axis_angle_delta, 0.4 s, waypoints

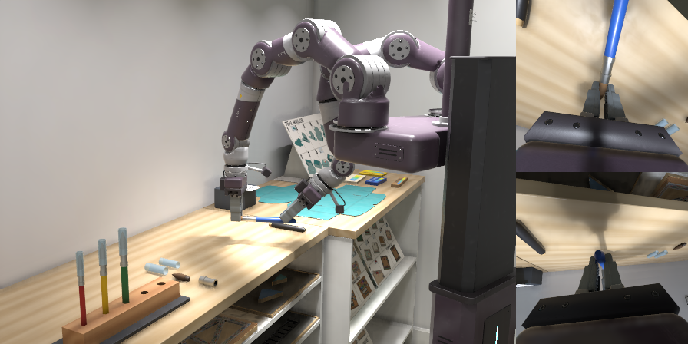R 393 93 946, 54 46 -71, -65 76 0, 14. L 503 187 941, 0 -1 -100, -65 76 0, 14. Base. Camera -739 1174 1396, 74 -64 -20, -65 -76 0

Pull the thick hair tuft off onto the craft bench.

right position: 0.1 0.0 0.0; rotation: -0.35 0.23 -0.91 0.3; gripper: 0.0
left position: 0.3 0.2 0.0; rotation: 0.23 0.82 -0.53 0.1; gripper: 0.9
base: 0.0 0.0 0.0
